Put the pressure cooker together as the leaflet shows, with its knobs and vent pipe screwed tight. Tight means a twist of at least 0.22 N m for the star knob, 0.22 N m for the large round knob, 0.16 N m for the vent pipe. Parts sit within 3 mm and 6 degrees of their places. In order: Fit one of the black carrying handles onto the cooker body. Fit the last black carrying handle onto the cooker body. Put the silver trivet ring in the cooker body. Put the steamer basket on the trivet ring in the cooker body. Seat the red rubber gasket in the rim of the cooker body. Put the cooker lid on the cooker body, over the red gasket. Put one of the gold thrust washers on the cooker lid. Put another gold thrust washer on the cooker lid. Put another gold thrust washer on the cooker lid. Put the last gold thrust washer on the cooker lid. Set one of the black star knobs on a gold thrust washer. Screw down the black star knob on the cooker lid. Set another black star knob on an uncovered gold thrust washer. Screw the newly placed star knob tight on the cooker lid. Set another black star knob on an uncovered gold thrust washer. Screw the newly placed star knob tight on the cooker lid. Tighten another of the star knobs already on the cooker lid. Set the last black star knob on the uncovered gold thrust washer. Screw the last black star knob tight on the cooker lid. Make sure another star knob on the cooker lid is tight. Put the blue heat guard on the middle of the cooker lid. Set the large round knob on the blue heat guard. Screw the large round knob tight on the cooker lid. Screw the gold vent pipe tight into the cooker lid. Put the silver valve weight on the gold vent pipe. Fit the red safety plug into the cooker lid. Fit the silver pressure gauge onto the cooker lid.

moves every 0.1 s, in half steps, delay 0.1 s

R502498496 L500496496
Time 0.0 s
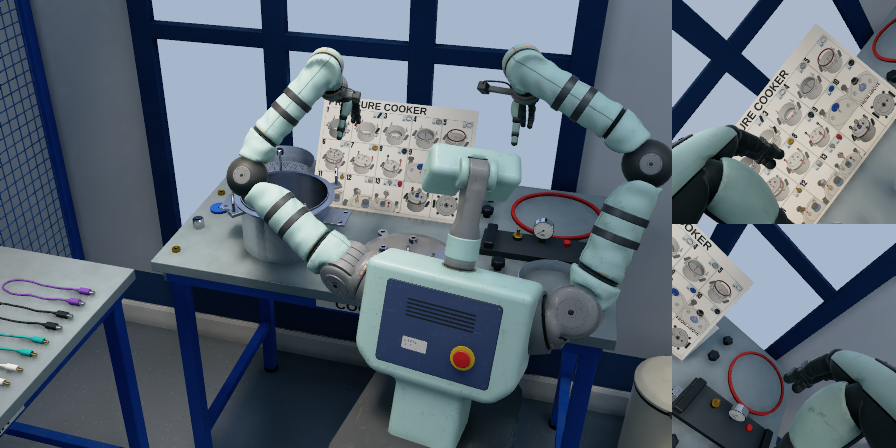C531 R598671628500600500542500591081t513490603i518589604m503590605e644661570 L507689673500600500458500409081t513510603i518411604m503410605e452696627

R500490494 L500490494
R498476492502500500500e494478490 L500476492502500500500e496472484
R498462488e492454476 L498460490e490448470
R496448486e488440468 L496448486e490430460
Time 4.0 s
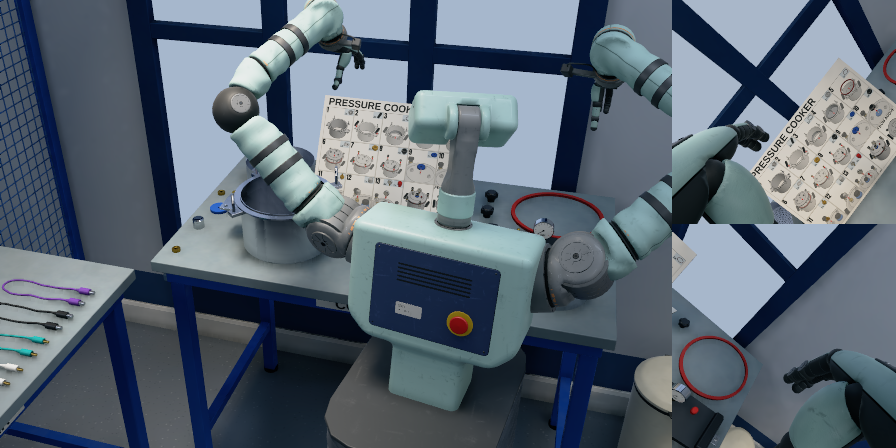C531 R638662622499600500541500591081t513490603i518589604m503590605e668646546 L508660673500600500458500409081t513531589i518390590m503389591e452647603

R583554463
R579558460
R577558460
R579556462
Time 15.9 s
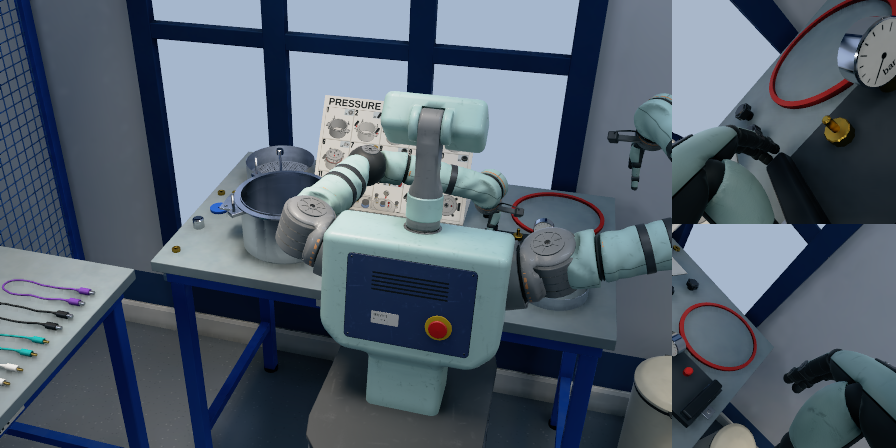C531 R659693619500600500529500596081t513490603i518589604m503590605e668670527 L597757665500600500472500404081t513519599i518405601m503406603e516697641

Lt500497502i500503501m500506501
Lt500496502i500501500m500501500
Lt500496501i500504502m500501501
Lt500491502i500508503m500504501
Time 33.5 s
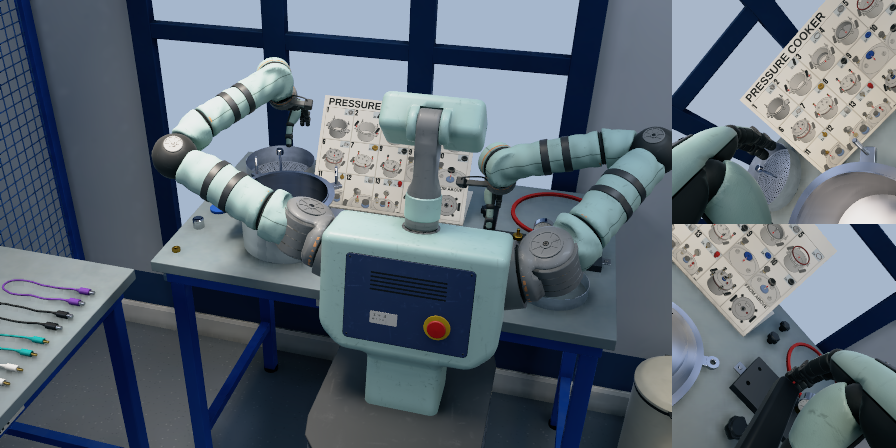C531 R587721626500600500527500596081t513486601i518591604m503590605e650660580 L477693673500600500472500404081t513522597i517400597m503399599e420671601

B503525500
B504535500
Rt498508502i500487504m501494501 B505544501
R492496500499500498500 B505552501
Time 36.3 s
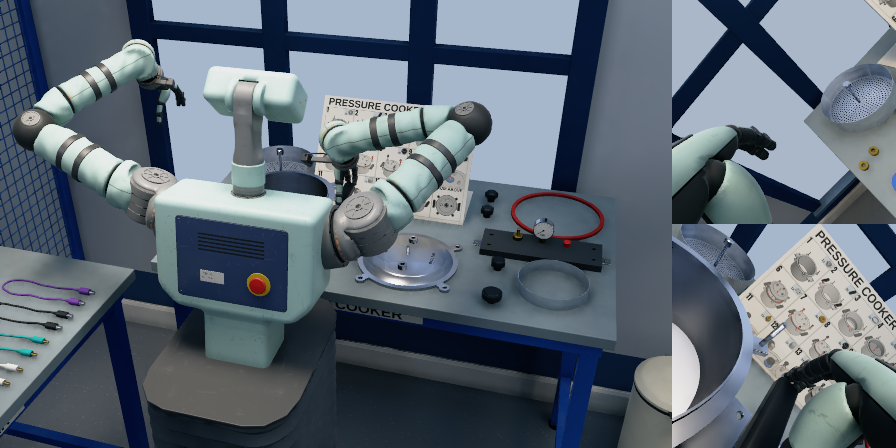C531 R506725660500600500527500596081t513485601i518590604m504589605e568661615 L396693706500600500472500404081t513522597i517400597m503399599e339671633

R498516499
hold
hold
hold
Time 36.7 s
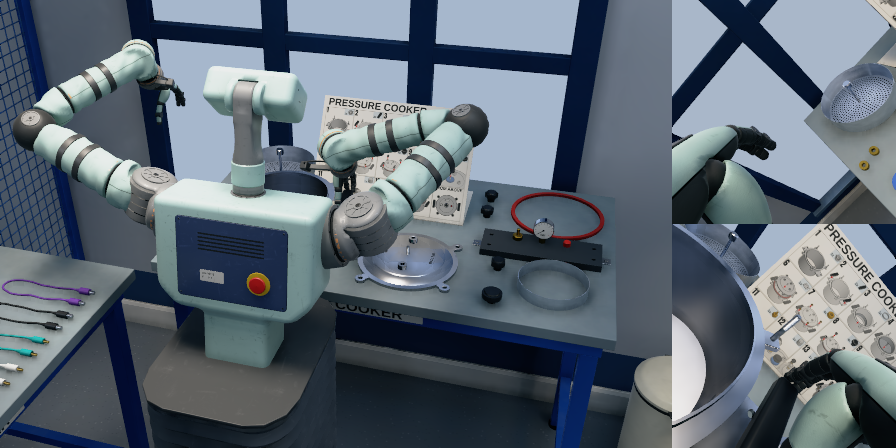C531 R505729660500600500527500596081t513485601i518590604m504589605e568663618 L396693706500600500472500404081t513522597i517400597m503399599e339671633

R501498498
R501500498t501508502i498488503m500495501
R499504498500502500500
R499508498
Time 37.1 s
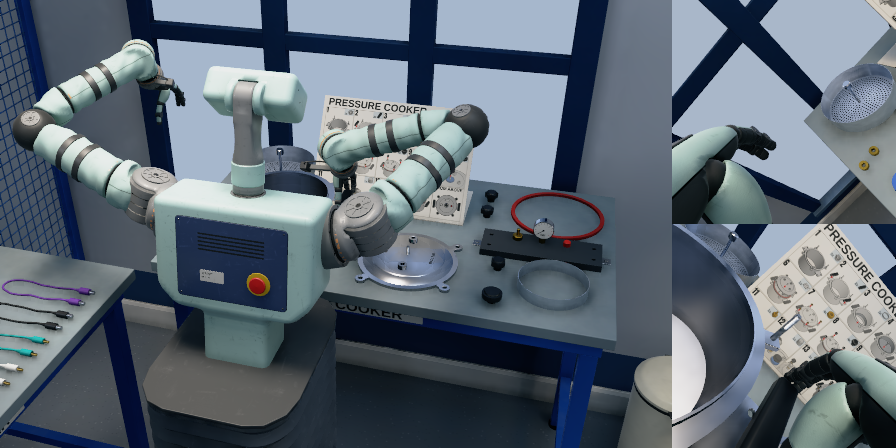C531 R505729660500600500527500596081t513485601i518590604m504589605e568664618 L396693706500600500472500404081t513522597i517400597m503399599e339671633

R499508498
R499508498t498509502i500489503m500496500
R499508498
R499508498500502500500
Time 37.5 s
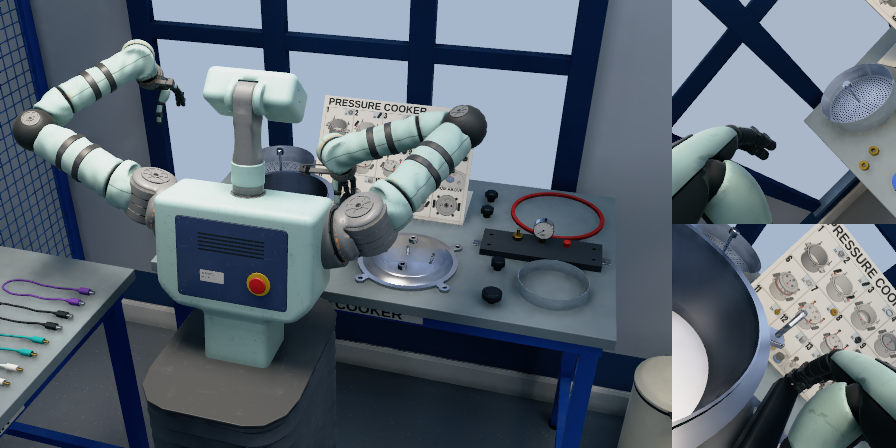C531 R504732660500600500528500596081t515484601i517589604m503588606e567665619 L396693706500600500472500404081t513522597i517400597m503399599e339671633

R499508498
R499508498
R499508498
R499508498
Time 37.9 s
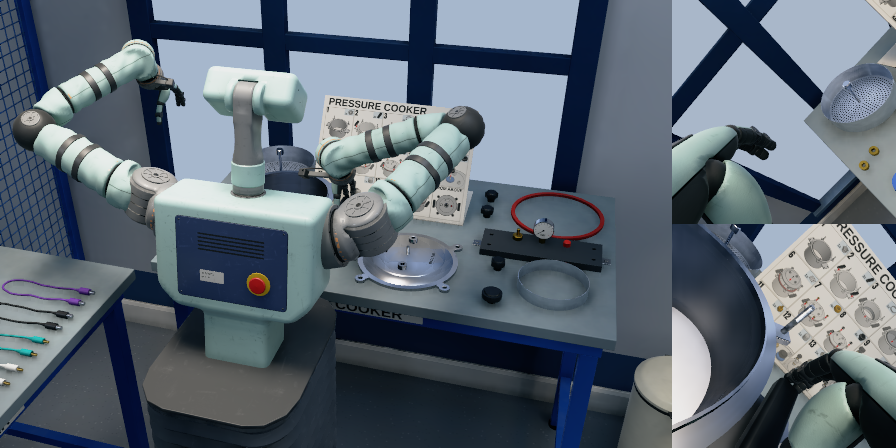C531 R504734661500600500529500596081t514484601i518589604m503588605e566666621 L396693706500600500472500404081t513522597i517400597m503399599e339671633

R501508498t497509502
R501510498
R501510498
R501508496
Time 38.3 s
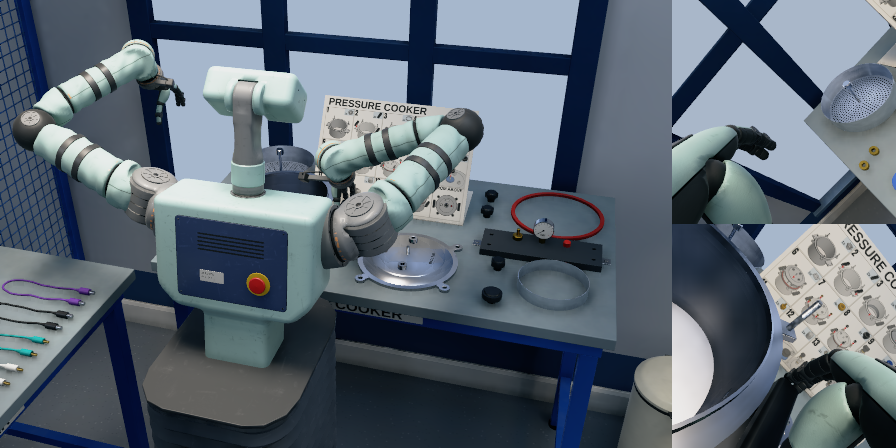C531 R504736661500600500528500596081t513484601i518589604m503589605e566668622 L396693706500600500472500404081t513522597i517400597m503399599e339671633

R501504496
R501496498500500500500
hold
hold
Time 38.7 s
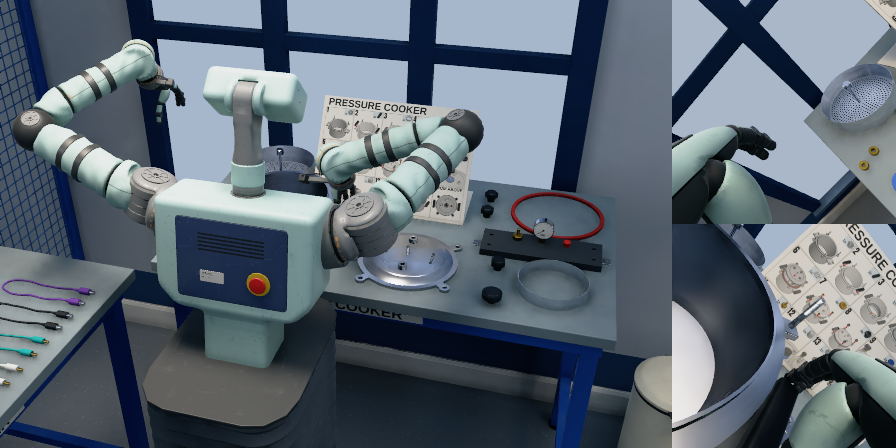C531 R504737661500600500529500596081t512484601i518590604m503589605e566668622 L396693706500600500472500404081t513522597i517400597m503399599e339671633

hold
Rt500509502m501495501
hold
Rt501509502i499488503
R499504496t501512503i499486504m500494501
R499510496t500513503
R501516496
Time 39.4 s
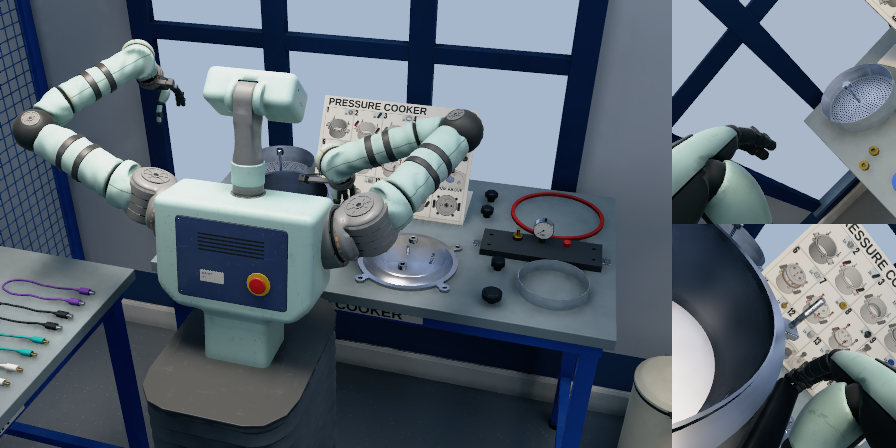C531 R504737661500600500529500596081t512484601i517590604m503589606e566668622 L396693706500600500472500404081t513522597i517400597m503399599e339671633

R501520498
R501520498t501517504i500486504m500494500
hold
hold
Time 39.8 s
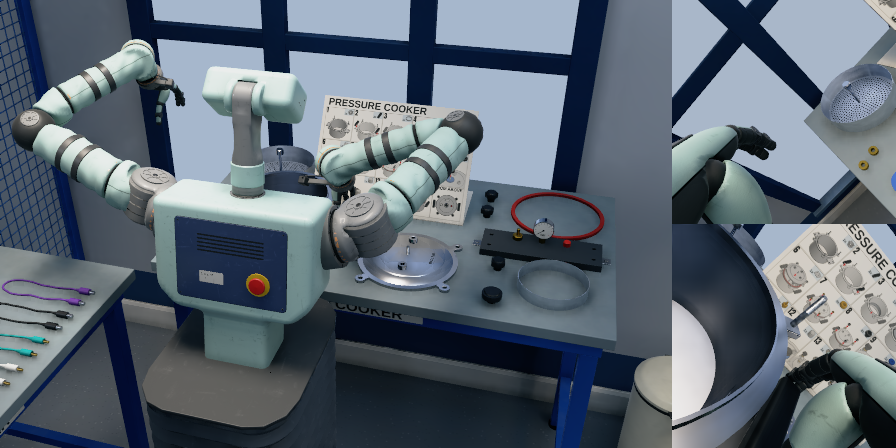C531 R504738661500600501529499596081t511485601i517591603m503589605e566669623 L396693705500600500472500404081t513522597i517400597m503399599e339671633

R501518498498500501500
hold
hold
R501502498
R501488498
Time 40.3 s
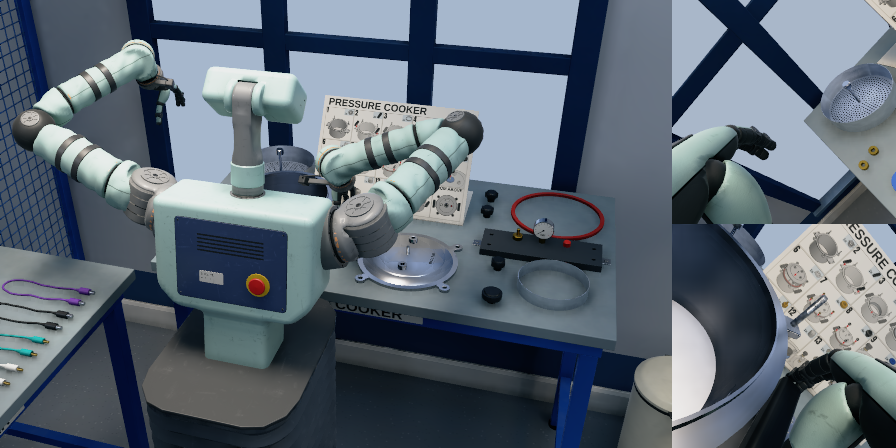C531 R504738661500600501529499596081t511485601i517591603m503589605e566669623 L396693705500600500472500404081t513522597i517400597m503399599e339671634

R499490498
R499492498
hold
hold
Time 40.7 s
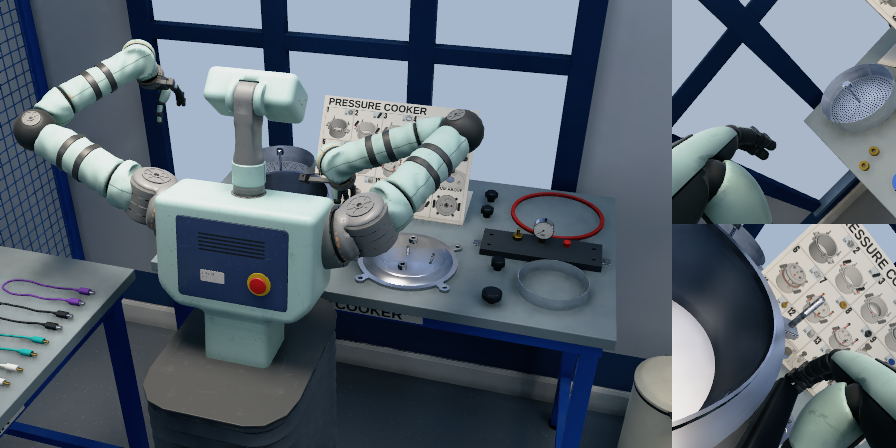C531 R504737661500600500529500596081t512485601i517590604m503589605e566668622 L396693706500600500472500404081t513522597i517400597m503399599e339671633

R499496496
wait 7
Rt500516503i500488503
Rt500507502i500494502m500497500
R499494498t500499500i500499500m500500501
Rt500499499i500501500m500501500
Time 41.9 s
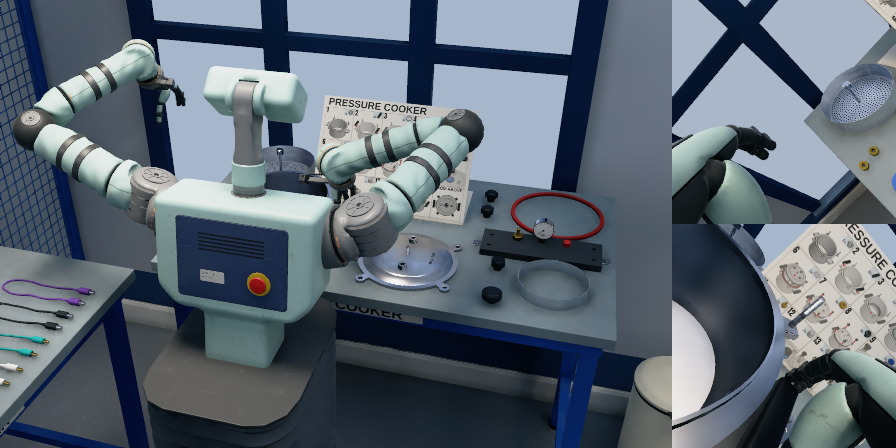C531 R504737661500600500529500596081t512485601i517591603m503590605e566668622 L396693706500600500472500404081t513522597i517400597m503399599e339671633

R499494498t500499499i500502499m500502499
Rt500499498i500503498m500502498
Rt500497498i500504497m500503498
Rt502493496i501512492m500509494
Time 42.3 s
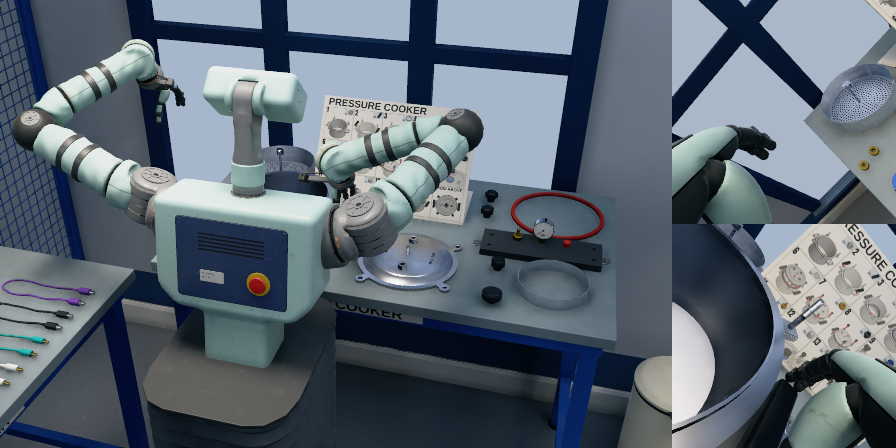C531 R504737661500600500529500596081t511483599i517591603m503592604e566668622 L396693706500600500472500404081t513522597i517400597m503399599e339671633

Rt503495498i501515490
Rt502498499i501506495
hold
Ri500497502
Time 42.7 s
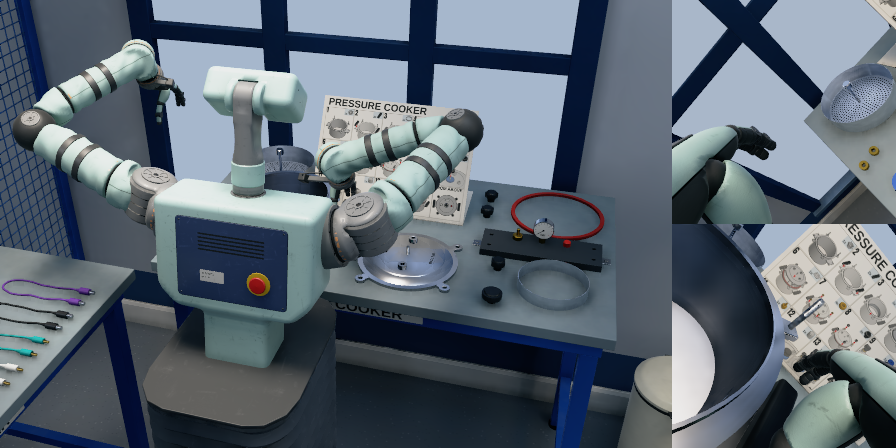C531 R504737661500600500529500596081t514477597i518602596m503600598e566668622 L396693706500600500472500404081t513522597i517400597m503399599e339671633

hold
Rt498501500
Rt499501500
hold
hold
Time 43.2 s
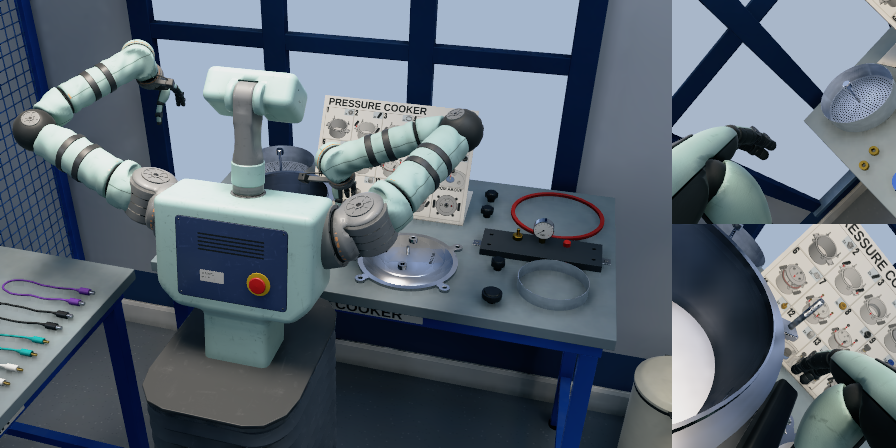C531 R504737661500600500529500596081t513478597i518600598m503600598e566668622 L396693706500600500472500404081t513522597i517400597m503399599e339671633

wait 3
R503498497
hold
hold
R501496498
R501484498
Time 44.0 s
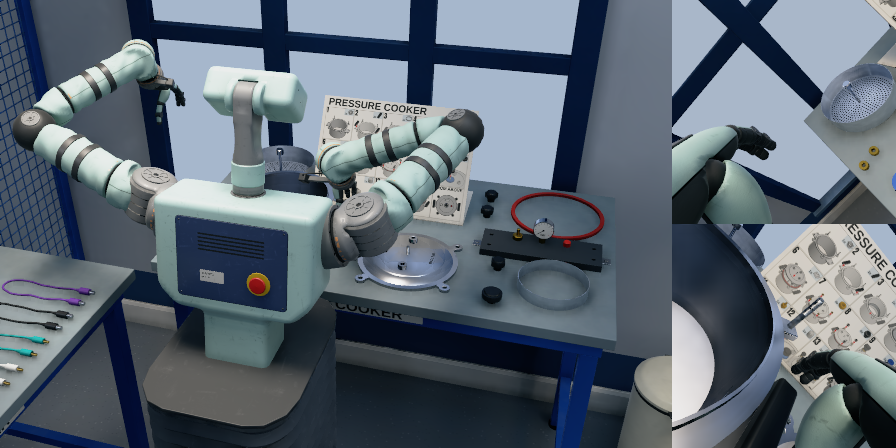C531 R504737661500600500529500596081t513478597i518600598m503600598e566668622 L396693706500600500472500404081t513522597i517400597m503399599e339671633

R501470498
R501452498
R501438498
R501446496
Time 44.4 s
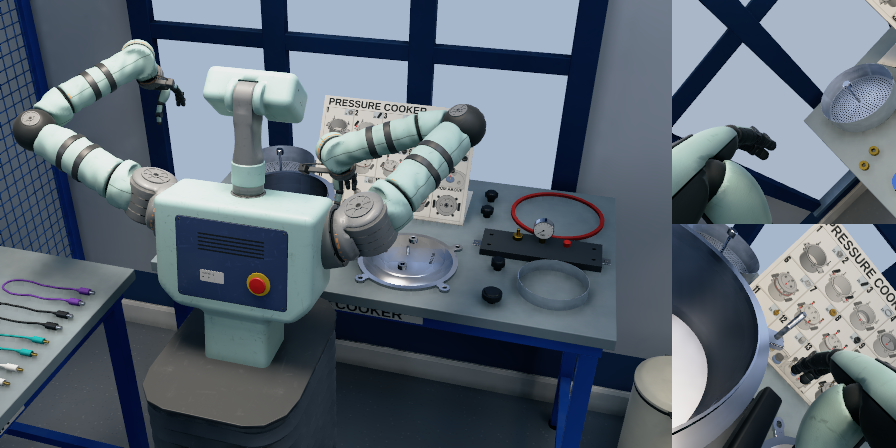C531 R504729661500600500529500596081t513478597i518600598m503601598e567664619 L396693706500600500472500404081t513522597i517400597m503399599e339671633

R501462498
R502480499
R501492498
hold
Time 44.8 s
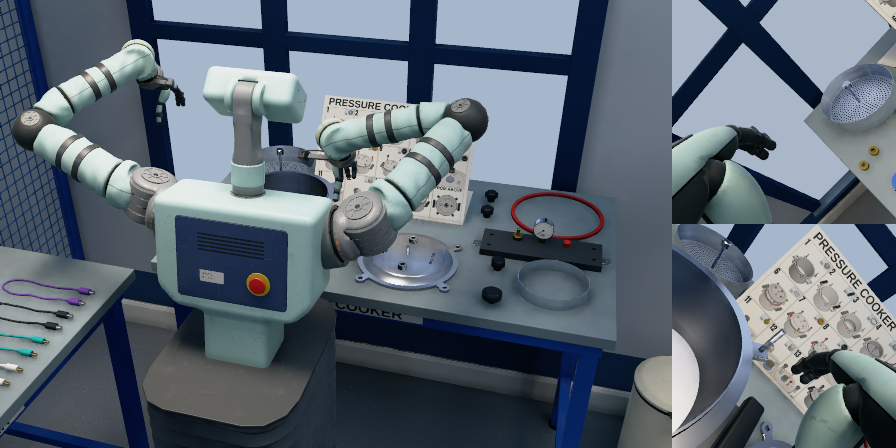C531 R504723661500600500529500596081t513478597i518600598m503601598e567660616 L396693706500600500472500404081t513522597i517400597m503399599e339671633

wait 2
Rt500501501i500499501m501500501
Rt500504503i501495504m501497503
Rt502507505i502491506m502493505
Rt502509505i502490505m502490505
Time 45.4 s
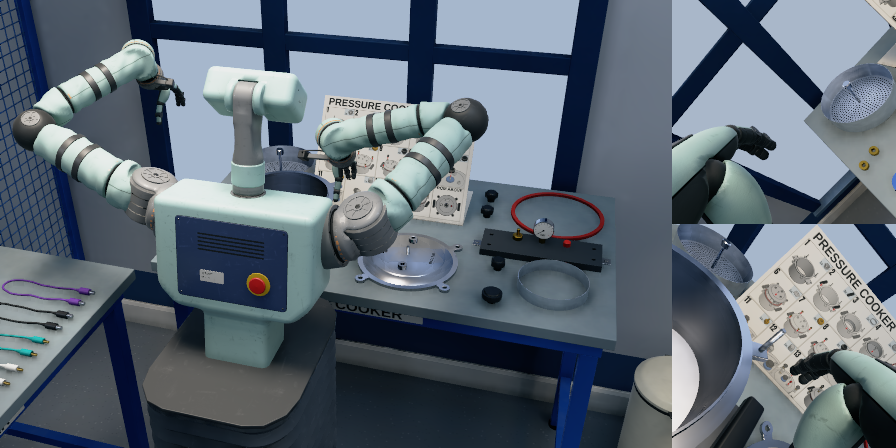C531 R504722661500600500529500596081t513481599i518598600m504599600e567659616 L396693706500600500472500404081t513522597i517400597m503399599e339671633

Rt500508503m501492504
hold
hold
hold
hold
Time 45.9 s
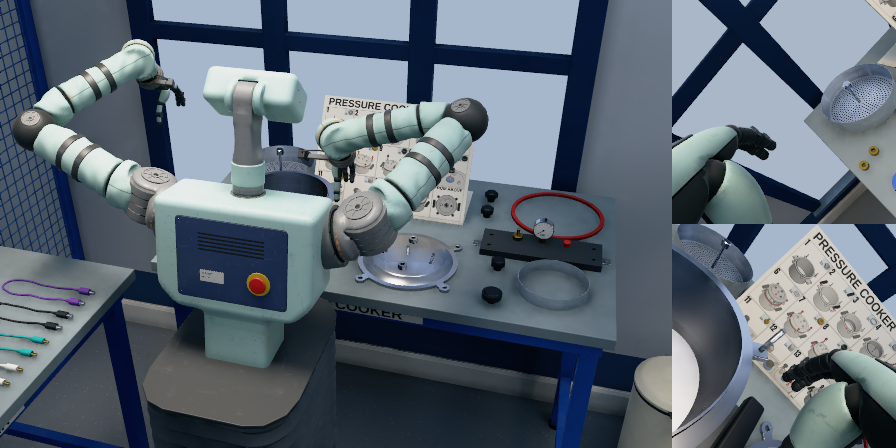C531 R504722661500600500529500596081t513490603i520589604m505590605e567659616 L396693706500600500472500404081t513522597i517400597m503399599e339671633

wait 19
R516490497502504499500t499505501i500496501m500498500
R532482497502506499500t499513501i500488501m500492500
R557470494504510499500t500517501i500484501m500488500
R579460492506514498500t500514500i500487500m500488500
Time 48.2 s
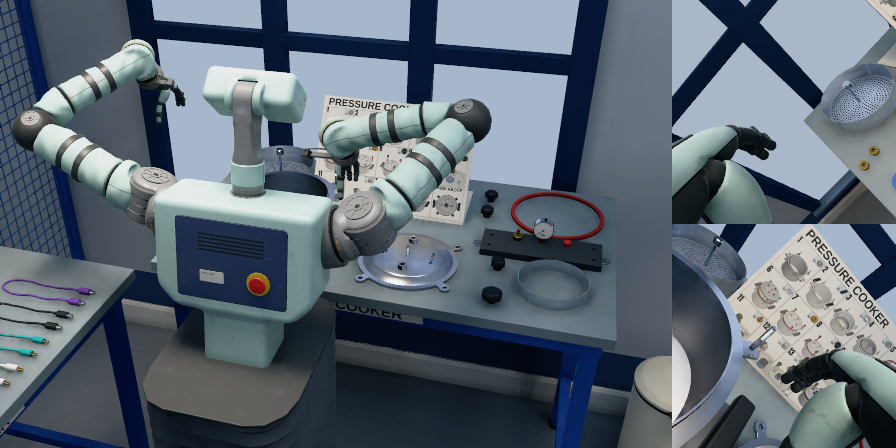C531 R508721661500600501531499595077t513495604i520583605m505587605e569659613 L396693706500600500472500404081t513522597i517400597m503399599e339671633

R593456490506516498500t500512500i500488500m500488500
R596460487507518496500t500511500i500488500m500488500
R598466480507518496500t500510500i500488500m500488500
R599470476505518496500t500509500i500490500m500488500
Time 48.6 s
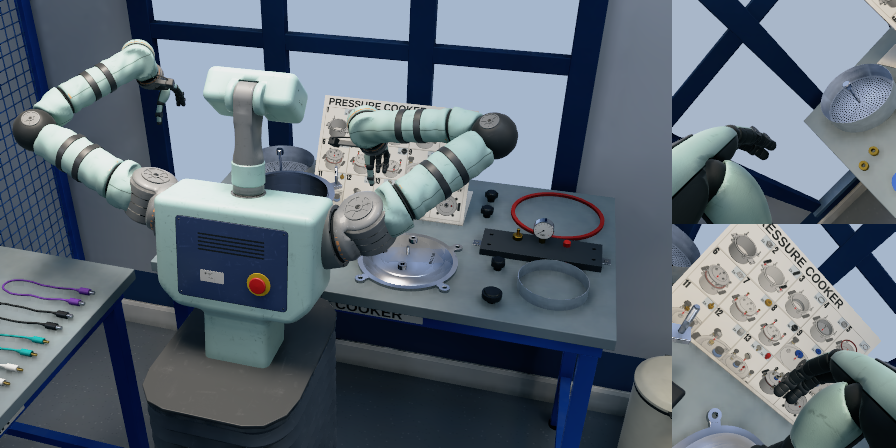C531 R527712659502600506542494591043t513512604i520566605m505571605e579660595 L396693706500600500472500404081t513522597i517400597m503399599e339671633

R597476470505520494500t500508500i500495500m500489500
R598484464507520494500t500502500i500497500m500495500
R597490460507518494500t500502500m500496500
R596494456505518494500i500498500m500499500
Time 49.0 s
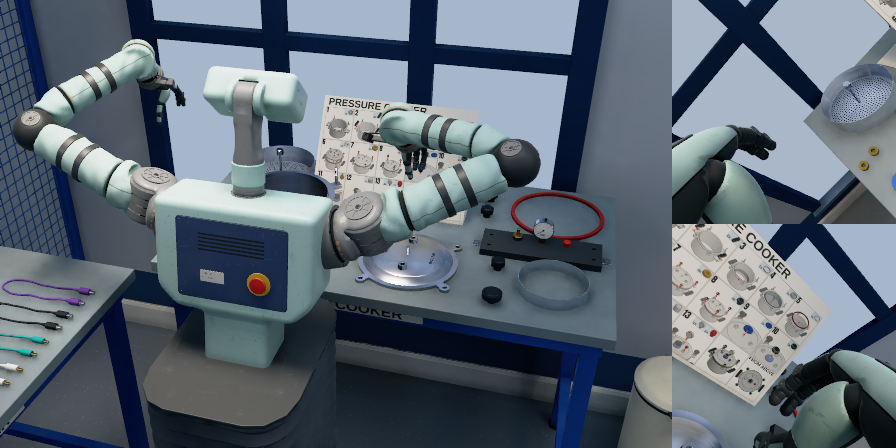C531 R548708653505599510554489583023t513521604i520557605m505558605e586665575 L396693706500600500472500404081t513522597i517400597m503399599e339671633

R595500454505518494500t501508498i499495499m500496498
R592504453507518494500t500501500i500499500m500499500
R590508451506518492500t500506498i500497499m500496499
R590512451504520493500t500498501i501502501m500501501
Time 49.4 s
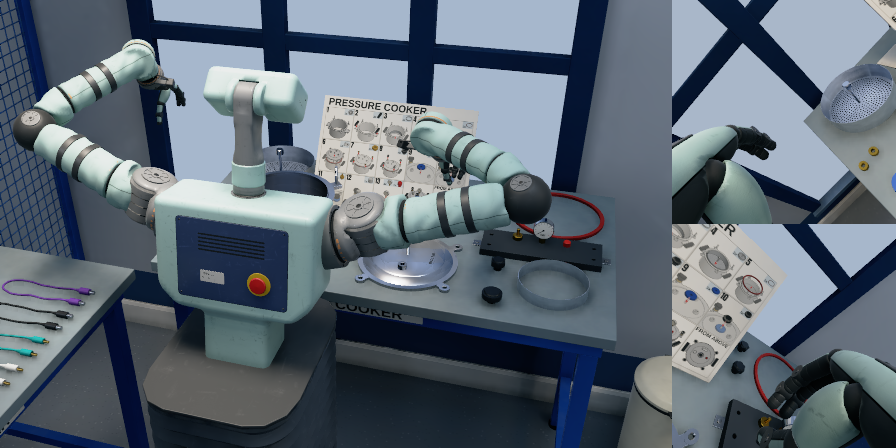C531 R570708644510599513564483575016t513525604i519553605m505555604e586672554 L396693706500600500472500404081t513522597i517400597m503399599e339671633

R589518449505520494500e481530433
R588524450505518494500
R584532453505518494500
R583540455504518493500t500499500
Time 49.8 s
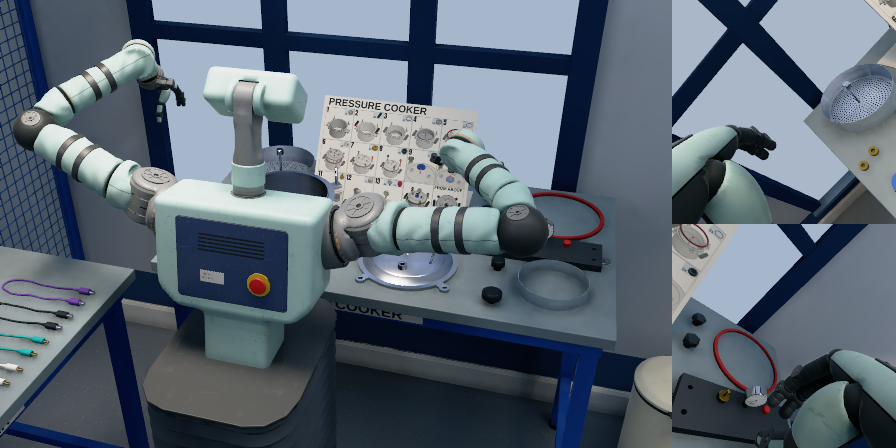C531 R590712633516598515573478565019t513524604i520555606m505555605e581678538 L396693706500600500472500404081t513522597i517400597m503399599e339671633

R578550461504518493500e485514471
R573558464504518493500e491512484
R570564469504518493500e498506492
R569570472504518493500
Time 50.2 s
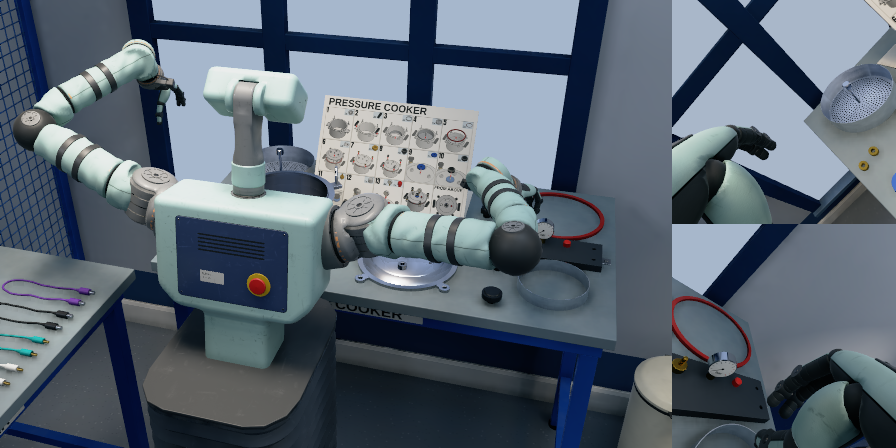C531 R608724624523596515580472553020t513523604i520555606m505556605e578681530 L396693706500600500472500404081t513522596i517400597m503399599e339671633

R564570475504518493500
R558564479505516494500
R545548483503512495500
R528530490501508498500
